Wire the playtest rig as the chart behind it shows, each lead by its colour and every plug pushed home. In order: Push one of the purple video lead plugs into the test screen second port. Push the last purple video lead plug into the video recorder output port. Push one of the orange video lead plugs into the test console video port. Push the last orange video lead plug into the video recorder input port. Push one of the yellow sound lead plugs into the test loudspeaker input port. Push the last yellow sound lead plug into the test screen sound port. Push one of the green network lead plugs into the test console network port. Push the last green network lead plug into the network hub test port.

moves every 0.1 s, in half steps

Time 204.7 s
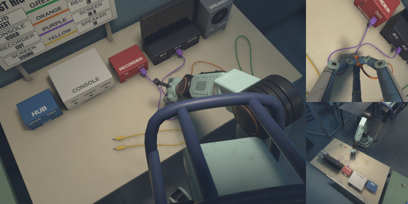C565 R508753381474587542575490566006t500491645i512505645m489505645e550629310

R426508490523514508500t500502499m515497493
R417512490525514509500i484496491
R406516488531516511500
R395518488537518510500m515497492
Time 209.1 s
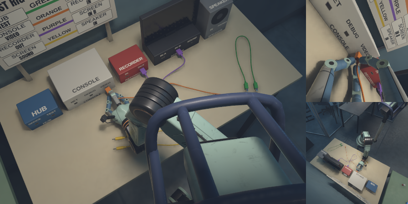C565 R450767386449519584569451553014t500486644i513507644m485507646e495670332

Rt500495502m498503501
Ri503502501
Rt500504501i497499501m504499501
R500496500500502500500m504498500
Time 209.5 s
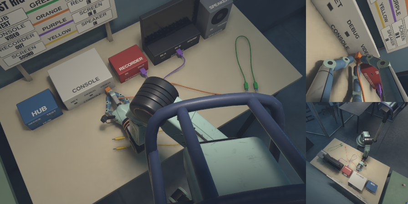C565 R449767386449519584569451553021t500482646i516509646m483509646e495670332

R500494500t500505500m505498500
R498496501t500501499i499499499m502499499
R497498503t500507497i492495496m509495496
R493500505t500502500i497498500m502499500
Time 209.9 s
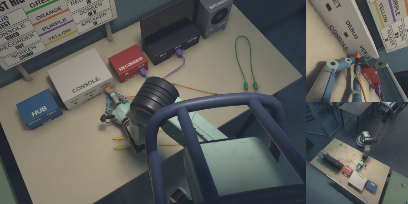C565 R449767386449519584569451553011t500487646i512507646m488507646e495669332

R494500507t500506497i492495496m508495495
R493500509t500513493i485492490m517490489
R490500513t500517490i481489486m521487485
R489500515t500515492i484491488m518489488
